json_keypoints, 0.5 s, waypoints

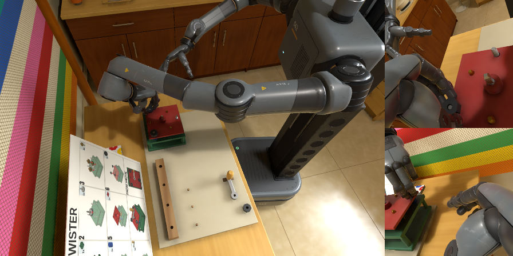R 526 -115 116, -9 80 -60, 100 9 -3, 96, tips 17 -13 122, 29 106 123, 6 107 125, -18 107 121. L 632 56 116, 1 -1 -100, 65 76 0, 19, tips 18 -28 123, 25 -64 124, 6 -64 125, -14 -43 56. Base. Camera 509 615 827, -4 -55 -84, -100 4 2
{"right": {"points": [536.6, -210.0, 187.8, 468.0, -119.8, 117.6, 583.5, -109.3, 114.3], "thumb": [16.9, -12.6, 122.0], "index": [29.1, 106.0, 123.5], "middle": [5.6, 106.9, 124.6], "ring": [-18.0, 106.8, 121.1]}, "left": {"points": [631.0, 56.5, 236.3, 644.5, 70.5, 116.3, 619.3, 40.7, 116.4], "thumb": [17.6, -28.4, 123.4], "index": [25.1, -64.3, 124.1], "middle": [5.6, -63.5, 124.5], "ring": [-13.5, -42.7, 56.3]}, "base": [0.0, 0.0, 0.000]}

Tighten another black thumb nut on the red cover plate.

{"right": {"points": [536.9, -210.5, 187.4, 468.3, -120.2, 117.3, 583.8, -109.7, 113.9], "thumb": [16.8, -12.6, 122.0]}, "left": {"points": [631.9, 55.5, 235.3, 646.4, 72.6, 115.3, 617.5, 38.3, 115.3], "thumb": [17.8, -24.7, 123.6], "index": [25.1, -66.7, 124.6], "middle": [5.6, -66.1, 124.7], "ring": [-13.4, -42.7, 56.3]}, "base": [0.1, 0.1, 0.000]}
